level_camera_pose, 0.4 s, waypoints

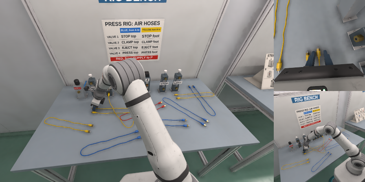R -303 615 553, -42 91 4, 10 0 99, 28. Base. Head -6 40. Camera 1431, 0 64 77, 100 0 0
R424654388458591504510500599028 B500500500 E500500

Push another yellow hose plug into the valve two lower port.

R424654388458591504510500599000
